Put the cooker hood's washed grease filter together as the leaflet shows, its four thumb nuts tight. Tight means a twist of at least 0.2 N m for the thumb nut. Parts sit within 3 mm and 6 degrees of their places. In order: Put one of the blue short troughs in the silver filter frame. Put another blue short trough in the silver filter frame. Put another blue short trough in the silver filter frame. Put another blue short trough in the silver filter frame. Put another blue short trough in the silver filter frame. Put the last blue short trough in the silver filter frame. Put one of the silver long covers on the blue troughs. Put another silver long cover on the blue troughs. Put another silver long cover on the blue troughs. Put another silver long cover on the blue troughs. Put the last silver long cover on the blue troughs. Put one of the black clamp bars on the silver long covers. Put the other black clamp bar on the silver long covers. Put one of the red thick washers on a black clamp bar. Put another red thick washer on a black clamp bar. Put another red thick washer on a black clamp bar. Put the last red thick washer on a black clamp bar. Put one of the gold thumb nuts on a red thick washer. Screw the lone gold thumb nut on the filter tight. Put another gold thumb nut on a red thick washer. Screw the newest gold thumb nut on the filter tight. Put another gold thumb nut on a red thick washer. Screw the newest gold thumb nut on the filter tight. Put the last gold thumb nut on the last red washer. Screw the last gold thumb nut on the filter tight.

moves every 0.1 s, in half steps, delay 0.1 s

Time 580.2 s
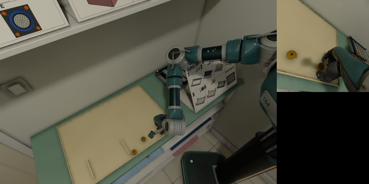C549 R516690347500600500462500592024t515519624i515574625m506543574r490540566l479539560e540605394

hold
hold
Rt500505500i500495500
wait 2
Rt500504500i500495500
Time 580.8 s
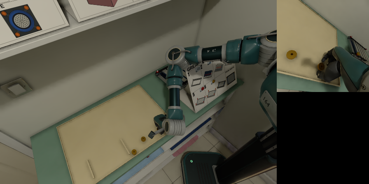C549 R516690347500600500461500592019t516523624i515571625m506543574r490540566l479539560e540605394

hold
Rt499503500i499495500
Rt500504500i500495500
Ri500495500
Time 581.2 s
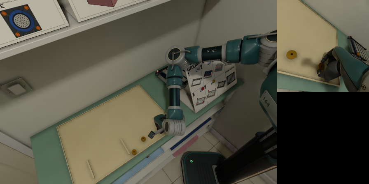C549 R516690347500600500462500592013t515526624i515566625m506543574r490540566l479539560e540605394

Rt500501499i500497499
Rt500505499i501494498m500500498r500500499l500500499
Rt501510498i502490497m500500497r500500497l500500497
Rt501512497i502490497m500500497l501500497
